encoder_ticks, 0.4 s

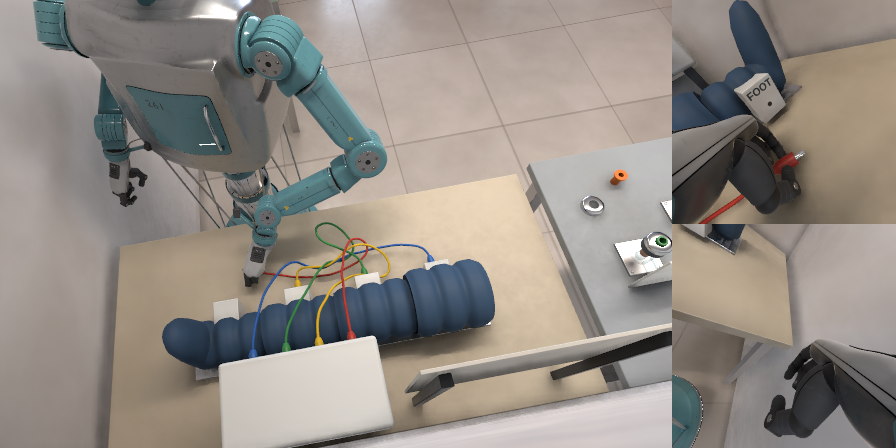R joints -42 21 -12 139 -10 -68 36, 184 -232 871, -17 3 -99, 97 -17 -17, 16, tips 17 25 106, 17 69 108, 7 44 74. L joints 11 42 -63 107 -10 -50 86, 335 154 800, 1 -23 -97, -100 -6 0, 4, tips 18 -32 106, 19 -59 108, 7 -44 68. Torso joints 429. Base. Camera 665 547 1928, -41 -16 -90, -22 97 -7
1566,2285,1913,3625,1934,1278,2462,16,17,25,106,17,69,108,7,44,74,2176,2527,1330,3261,1937,1480,3025,4,18,-32,106,19,-59,108,7,-44,68,429,0,0,2048

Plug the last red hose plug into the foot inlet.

1566,2285,1913,3625,1934,1278,2462,16,16,25,106,17,69,108,7,44,74,2176,2527,1330,3260,1937,1480,3025,0,18,-40,103,20,-50,104,7,-44,64,429,0,0,2048
